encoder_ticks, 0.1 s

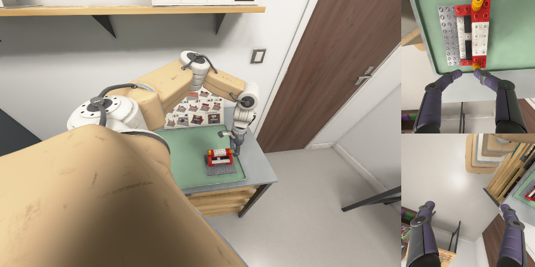R joints 149 27 -103 114 -84 54 84, 282 -201 456, 0 0 -100, 0 100 0, 126, tips 0 -74 146, 0 74 147. L joints 91 40 -110 90 -70 0 24, 411 324 112, 1 1 -100, 44 90 1, 21, tips 0 19 145, 0 -19 147. Torso joints 600. Base. Head 58 46. Camera 58 68 651, 37 59 -72, 84 -54 0
3746,2353,879,3340,1096,2659,3001,126,0,-74,146,0,74,147,3083,2500,791,3069,1256,2044,2319,21,0,19,145,0,-19,147,600,0,0,2048,2704,2569

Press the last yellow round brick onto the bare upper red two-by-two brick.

3747,2352,879,3339,1096,2660,3001,126,0,-74,146,0,74,147,3084,2504,793,3071,1255,2051,2317,24,0,22,147,0,-20,147,600,0,0,2048,2704,2569
